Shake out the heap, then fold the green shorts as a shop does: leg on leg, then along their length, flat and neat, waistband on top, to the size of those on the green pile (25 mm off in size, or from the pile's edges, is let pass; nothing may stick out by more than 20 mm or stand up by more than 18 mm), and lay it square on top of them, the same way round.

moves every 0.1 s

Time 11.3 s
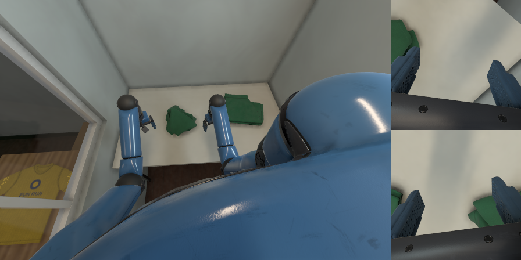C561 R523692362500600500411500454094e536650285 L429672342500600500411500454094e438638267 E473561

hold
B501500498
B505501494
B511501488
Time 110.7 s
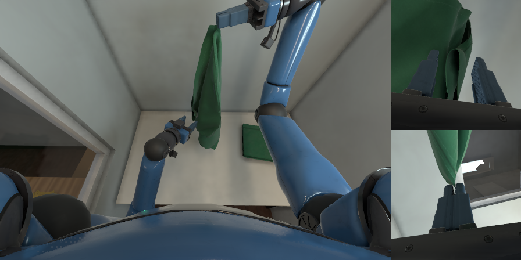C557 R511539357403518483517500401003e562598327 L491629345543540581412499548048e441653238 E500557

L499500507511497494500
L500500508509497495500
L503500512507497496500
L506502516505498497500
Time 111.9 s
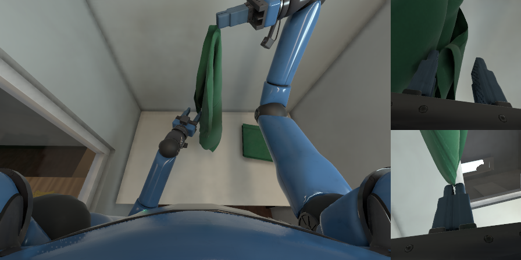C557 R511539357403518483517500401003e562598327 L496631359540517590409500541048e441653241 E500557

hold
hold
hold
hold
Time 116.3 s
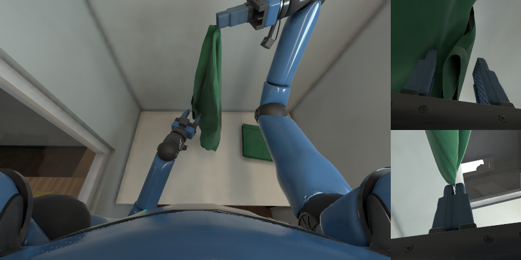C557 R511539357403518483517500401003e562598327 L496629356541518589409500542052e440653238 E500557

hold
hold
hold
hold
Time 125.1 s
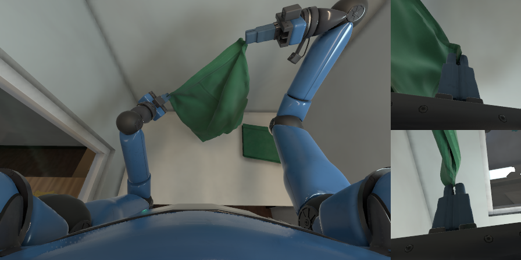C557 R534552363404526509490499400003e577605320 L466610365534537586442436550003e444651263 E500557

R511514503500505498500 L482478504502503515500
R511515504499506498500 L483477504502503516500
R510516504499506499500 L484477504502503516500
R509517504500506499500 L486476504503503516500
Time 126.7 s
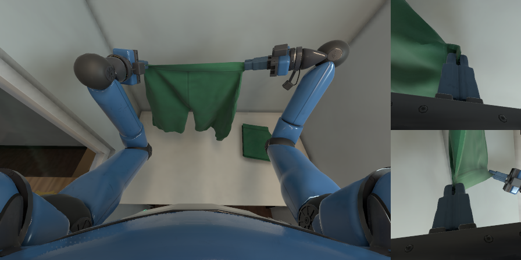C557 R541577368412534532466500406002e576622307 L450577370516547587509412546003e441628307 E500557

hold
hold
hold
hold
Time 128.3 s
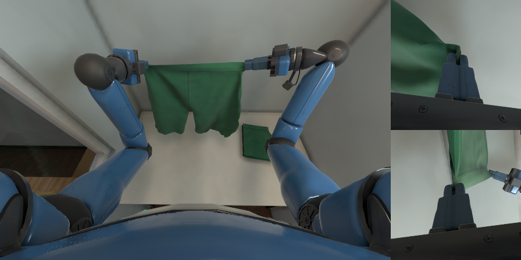C557 R541577368412534532466500406002e576622307 L450577371516547587509412547003e441628307 E500557

hold
hold
hold
hold
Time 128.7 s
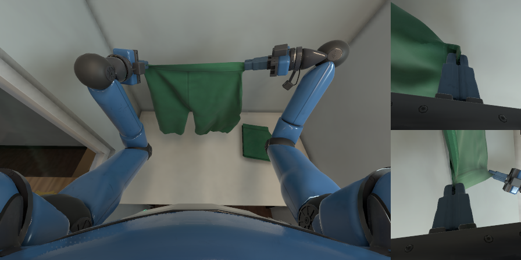C557 R541577368412534532466500406002e576622307 L450577371516547587509412547003e441628306 E500557

hold
hold
hold
hold
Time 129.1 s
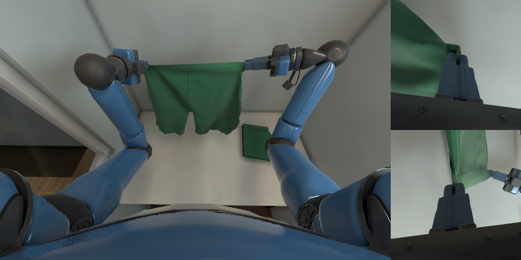C557 R541577368412534532466500406002e576622307 L450577371516547587509412547003e441628306 E500557

hold
hold
hold
hold
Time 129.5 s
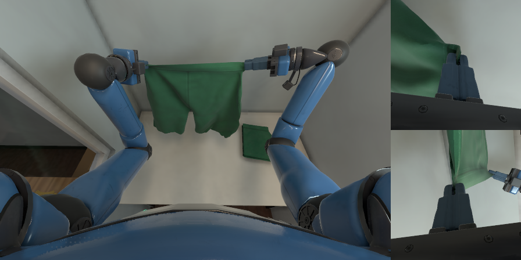C557 R541577368412534532466500406002e576622307 L450577371516547587509412547003e441628306 E500557

hold
hold
hold
hold
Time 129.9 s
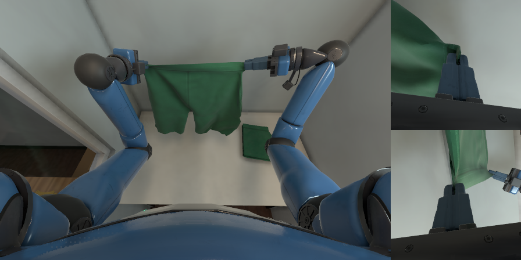C557 R541577368412534532466500406002e576622307 L450577371516547587509412547003e441628306 E500557

hold
hold
hold
hold
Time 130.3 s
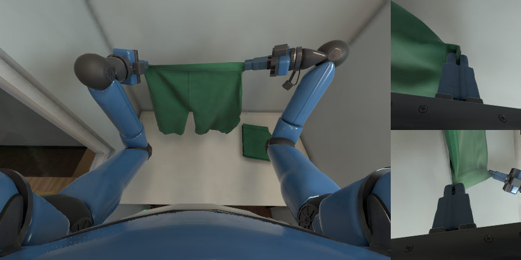C557 R541577368412534532466500406002e576622307 L450577371516547587509412547003e441628306 E500557

hold
hold
hold
hold
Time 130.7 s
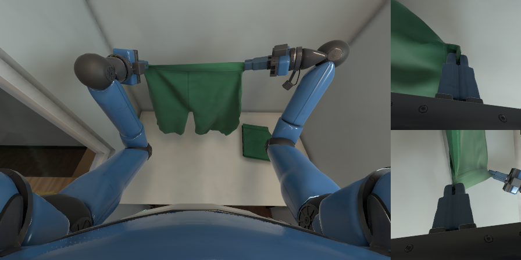C557 R541577368412534532466500406002e576622307 L450577371516547587509412547003e441628306 E500557

hold
hold
hold
hold
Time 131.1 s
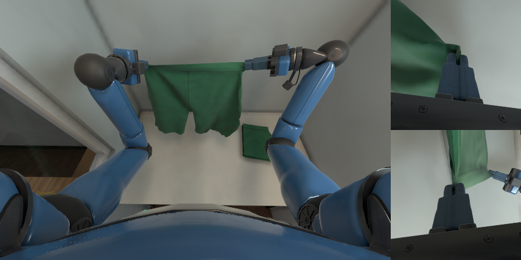C557 R541577368412534532466500406002e576622307 L450577371516547587509412547003e441628306 E500557

hold
hold
hold
hold
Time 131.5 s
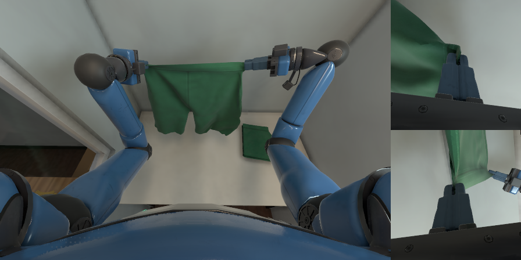C557 R541577368412534532466500406002e576622307 L450577371516547587509412547003e441628306 E500557

hold
hold
hold
hold
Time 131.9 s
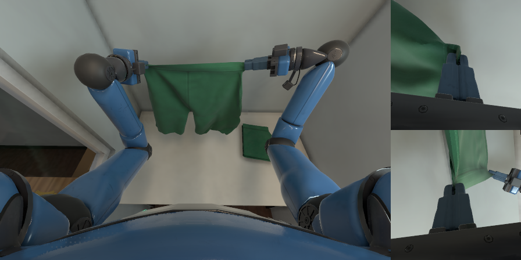C557 R541577368412534532466500406002e576622307 L450577371516547587509412547003e441628306 E500557

hold
hold
hold
hold
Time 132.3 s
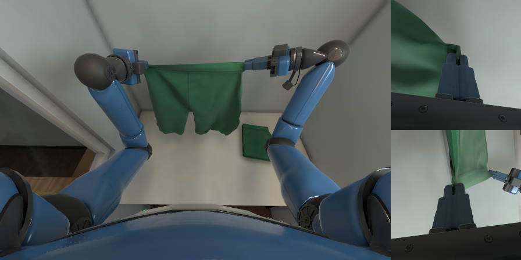C557 R541577368412534532466500406002e576622307 L450577371516547587509412547003e441628306 E500557

hold
hold
hold
hold
hold
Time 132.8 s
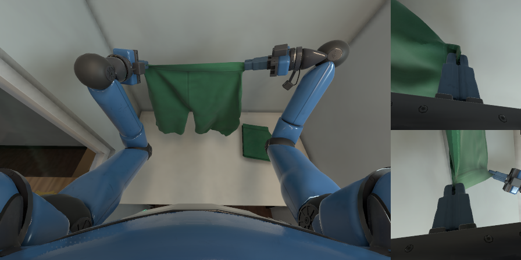C557 R541577368412534532466500406002e576622307 L450577371516547587509412547003e441628306 E500557

hold
hold
hold
hold
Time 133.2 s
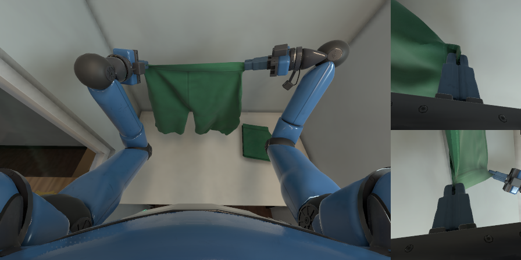C557 R541577368412534532466500406002e576622307 L450577371516547587509412547003e441628306 E500557

hold
hold
hold
R501500502500504500500 L499501503504500499500
R501502505500507501500 L499503506507500498500
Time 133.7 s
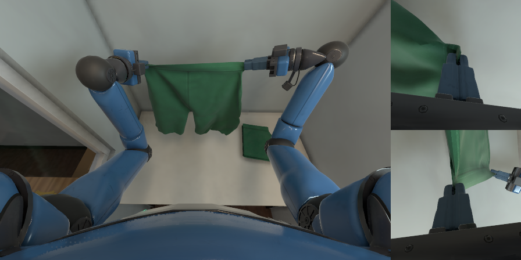C557 R541577369413533536462500407002e576623307 L450578372517544588508410543003e441629305 E500557

R500502506501508501500 L499503507508500498500
R500502507501508501500 L499503507508499498500
R500503507501508501500 L499503507508499498500
R500502506501507501500 L500503506508500498500
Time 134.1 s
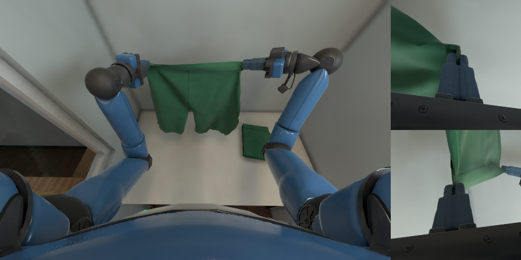C557 R541578372417532545453500412002e574626304 L451579375517535592506406535003e441635298 E500557

R501501503500504501500 L500502503506500499500
R501495504 L499495503
R501469516500501500500 L500469516
R501441530 L500443531
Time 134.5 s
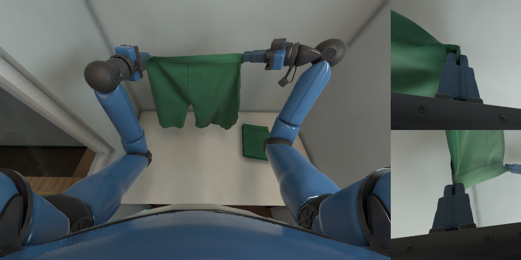C557 R541569378418531548449500414002e575623309 L451570381518530594506405530003e441633302 E500557

R501453526 L500454525
R500508498 L499508497
R500552471 L499552471
R500527477 L500528478
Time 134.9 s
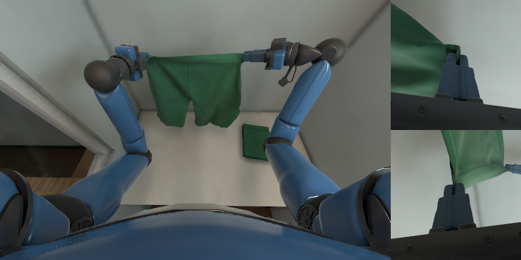C557 R541576375418531548449499414002e575622307 L450576378517531593506405531003e441632300 E500557

R501469506 L500470506
R501444527 L500444527
R501487513 L500487513
R501543486 L499543486
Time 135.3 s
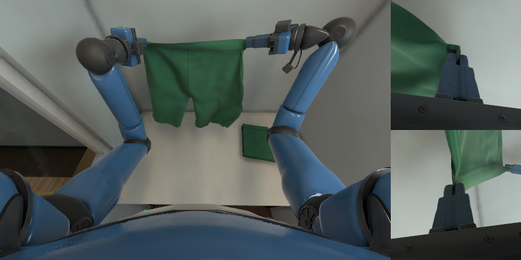C557 R541567380418531548449500414002e576614314 L451567382517531593506405530003e441623310 E500557

R500549475 L499549475
R500494493 L499495493
R501445518 L499446518
R501463517 L500462517
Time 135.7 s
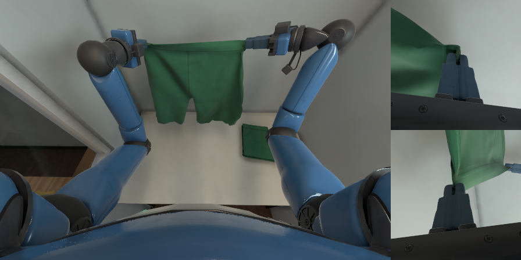C557 R541563382418530548449500414002e576615316 L450565384518530594506405530003e441625312 E500557

R500523495 L500522495
R501560475 L500560475
R501544473 L499544474
R500514482 L499513483
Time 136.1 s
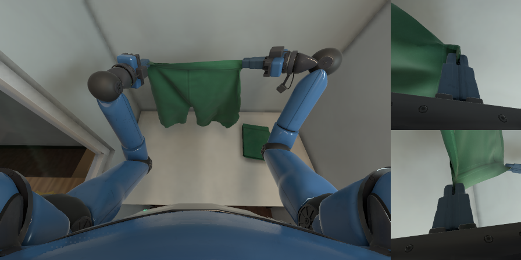C557 R541579373418531548449500414002e574627303 L450580376517530594506405530003e441637295 E500557

hold
hold
hold
L500502504
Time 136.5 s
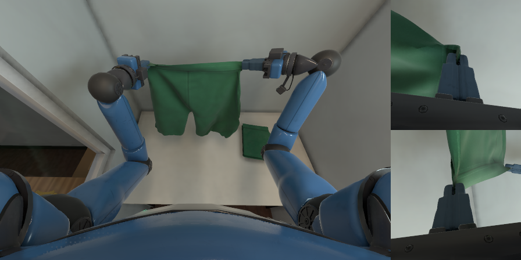C557 R541579373418531548449500414002e574627303 L450580376517531594506405530003e441637295 E500557

hold
hold
hold
hold
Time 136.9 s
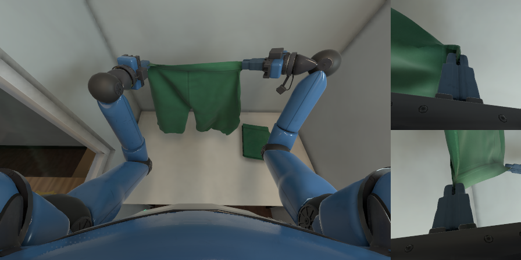C557 R541579373418531548449500414002e574627304 L450580376517530594506405530003e441637295 E500557

hold
hold
hold
hold
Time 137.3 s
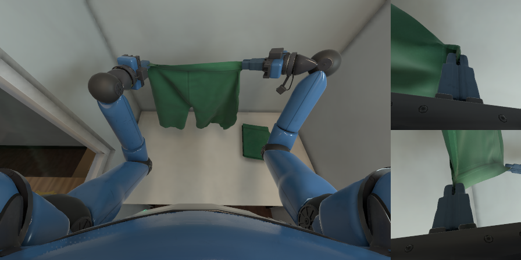C557 R541579373418531548449500414002e574627303 L450580376517531594506405530003e441637295 E500557

hold
hold
hold
hold
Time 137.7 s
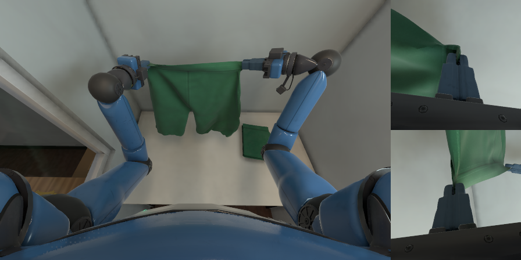C557 R541579373418531548449500414002e574627304 L450580376517530594506405530003e441637295 E500557

hold
hold
hold
hold
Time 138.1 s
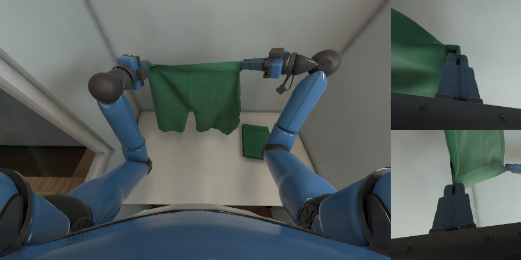C557 R541579373418531548449500414002e574627303 L450580376517531594506405530003e441637295 E500557

hold
hold
hold
hold
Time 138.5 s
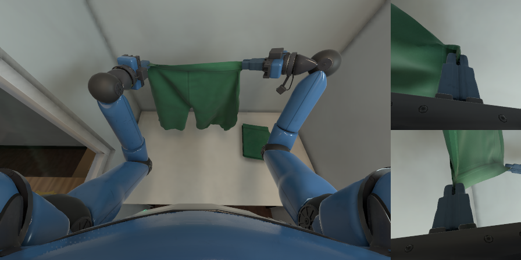C557 R541579373418531548449500414002e574627304 L450580376517531594506405530003e441637295 E500557

hold
hold
hold
R501499499
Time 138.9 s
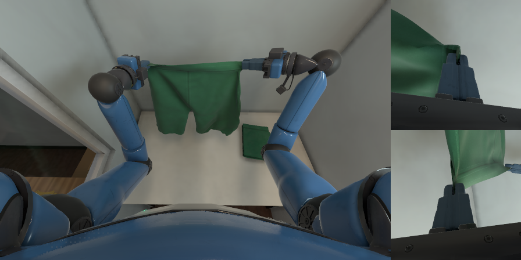C557 R541579373418531548449500414002e574627303 L450580376517531594506405530003e441637295 E500557

hold
hold
hold
hold
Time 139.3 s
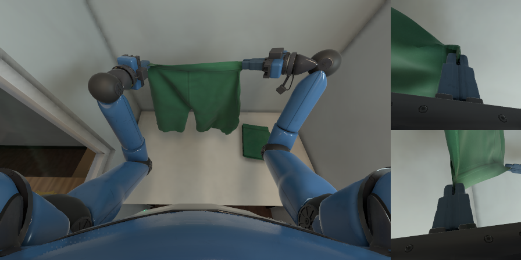C557 R541579373418531548449500414002e574627304 L450580376517531594506405530003e441637295 E500557

hold
hold
hold
hold
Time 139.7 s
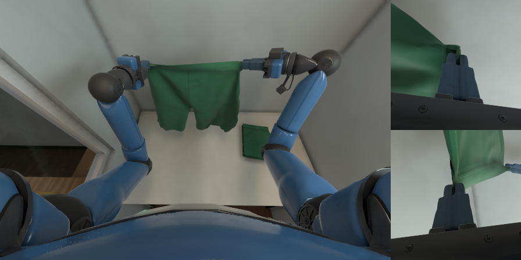C557 R541579373418531548449500414002e574627304 L450580376517531594506405530003e441637295 E500557

hold
hold
hold
hold
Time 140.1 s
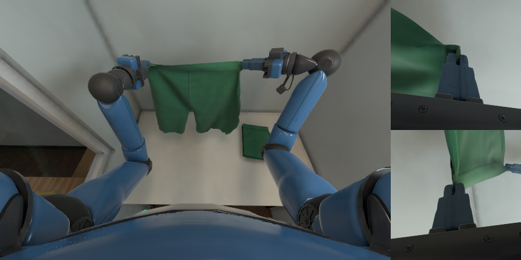C557 R541579373418531548449500414002e574627304 L450580376517531594506405530003e441637295 E500557

hold
hold
hold
hold
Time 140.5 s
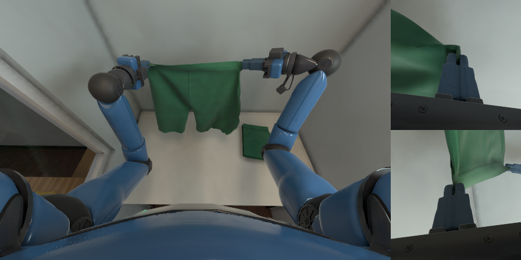C557 R541579373418531548449500414002e574627304 L450580376517531594506405530003e441637295 E500557

hold
hold
hold
hold
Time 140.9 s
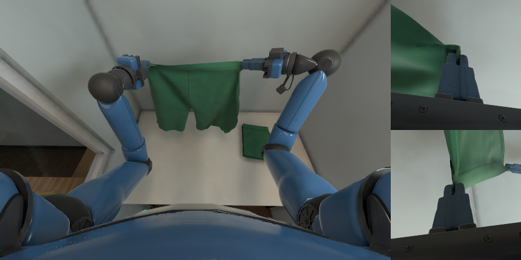C557 R541579373418531548449500414002e574627304 L450580376517531594506405530003e441637295 E500557

hold
hold
hold
hold
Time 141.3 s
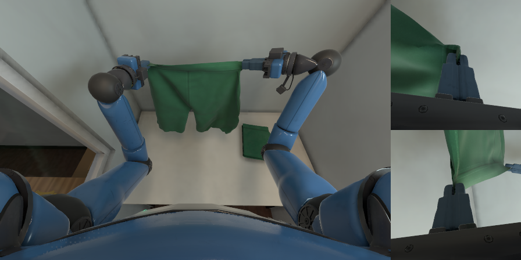C557 R541579373418531548449500414002e574627304 L450580376517531594506405530003e441637295 E500557

hold
hold
hold
hold
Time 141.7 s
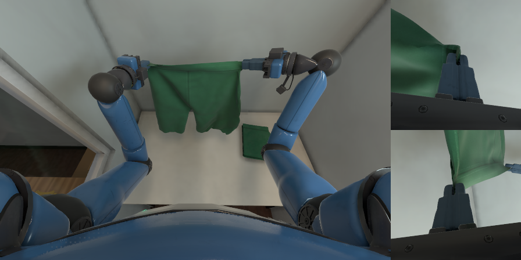C557 R541579373418531548449500414002e574627304 L450580376517531594506405530003e441637295 E500557

hold
hold
hold
hold
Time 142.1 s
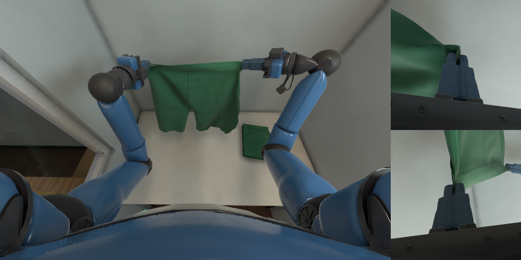C557 R541579373418531548449500414002e574627304 L450580376517531594506405530003e441637295 E500557

hold
hold
hold
hold
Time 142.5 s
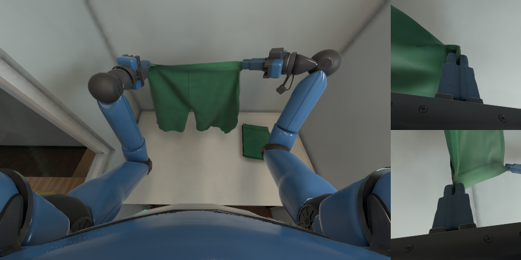C557 R541579373418531548449500414002e574627304 L450580376517531594506405530003e441637295 E500557

hold
hold
hold
hold
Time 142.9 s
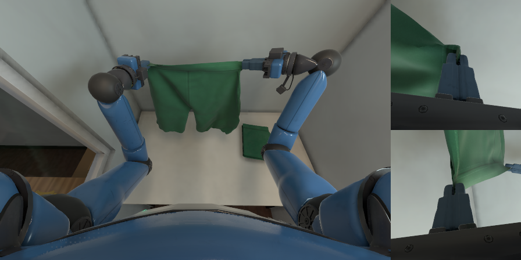C557 R541579373418531548449500414002e574627304 L450580376517531594506405530003e441637295 E500557

hold
hold
hold
hold
hold
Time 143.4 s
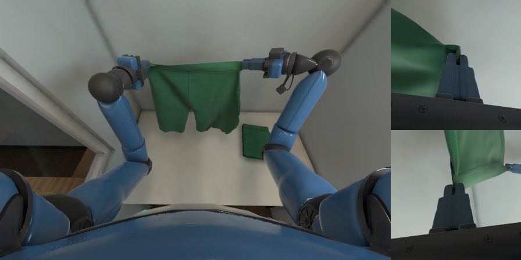C557 R541579373418531548449500414002e574627304 L450580376517531594506405530003e441637295 E500557

hold
hold
hold
hold
hold
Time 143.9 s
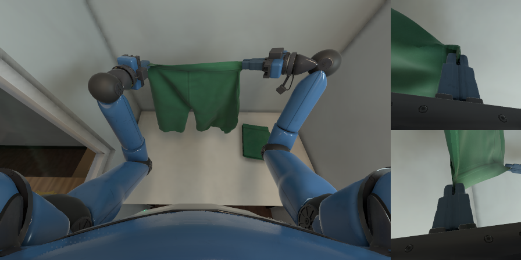C557 R541579373418531548449500414002e574627304 L450580376517531594506405530003e441637295 E500557

hold
hold
hold
hold
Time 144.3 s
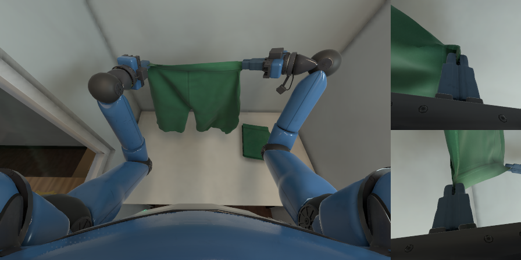C557 R541579373418531548449500414002e574627304 L450580376517531594506405530003e441637295 E500557

hold
hold
R501500501 L500499501
R501501508500501500500 L499499509501499499500
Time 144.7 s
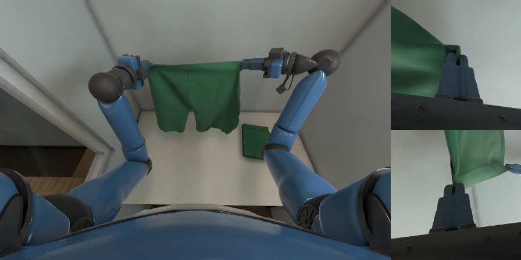C557 R541579374418531548449500414002e574627304 L450580377517530594505405530003e441637295 E500557

R500502518500503501500 L499500519502498499500
R500503531501505501500 L499502530503498499500
R500506540501507501500 L498504539504497499500
R500508543501507502500 L498505543505497500500
